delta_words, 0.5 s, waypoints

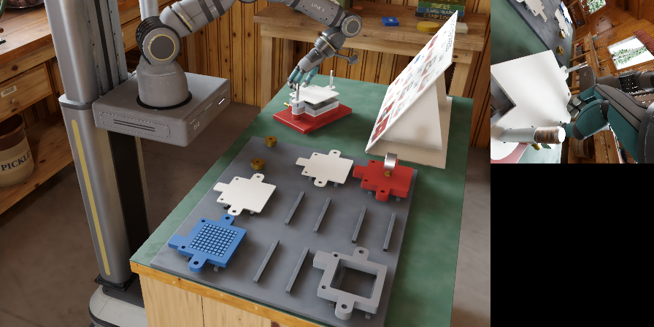R 150 583 1291, -29 94 20, -78 -10 -62, 22, tips 13 20 104, 18 55 106, 4 54 105. Base. Camera 657, 0 55 84, 100 1 0

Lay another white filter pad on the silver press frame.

R right 1 down 4 tipaway 0 close 15t500504499i500500499m500503500 B500500500
